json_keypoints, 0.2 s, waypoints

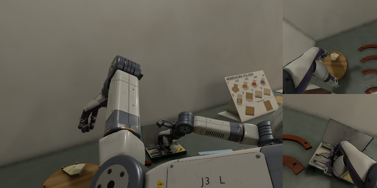R 605 -322 770, 22 22 -95, 71 -70 0, 11, tips 18 28 106, 18 63 107, 6 44 69, -9 41 61, -21 40 55. L 649 6 1016, 0 0 -100, -100 0 0, 96, tips 15 12 123, 21 -106 124, 4 -106 125, -13 -107 122, -28 -104 102. Base. Camera 232 476 1296, 48 -84 -26, -87 -49 -4
{"right": {"points": [578.5, -348.9, 884.0, 594.1, -311.3, 770.1, 615.9, -333.0, 770.1], "thumb": [18.1, 27.8, 106.4], "index": [17.7, 63.5, 107.5], "middle": [6.4, 43.7, 68.9], "ring": [-9.5, 40.7, 61.0], "little": [-21.1, 40.1, 55.4]}, "left": {"points": [648.9, 5.7, 1136.5, 590.8, 5.7, 1016.5, 706.8, 5.7, 1016.4], "thumb": [15.0, 12.0, 123.1], "index": [21.1, -105.6, 124.2], "middle": [4.0, -106.2, 125.3], "ring": [-12.6, -106.9, 121.5], "little": [-28.2, -104.4, 102.2]}, "base": [0.0, 0.0, 0.000]}

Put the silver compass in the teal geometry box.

{"right": {"points": [579.6, -348.5, 890.7, 594.8, -310.5, 776.8, 617.2, -332.8, 776.7], "thumb": [18.0, 27.9, 106.3], "index": [17.3, 64.5, 108.0], "middle": [6.3, 43.7, 68.8], "ring": [-9.5, 40.9, 60.7], "little": [-20.8, 40.1, 55.5]}, "left": {"points": [649.0, 5.6, 1136.4, 591.0, 5.6, 1016.4, 707.0, 5.6, 1016.4]}, "base": [0.0, 0.1, 0.000]}
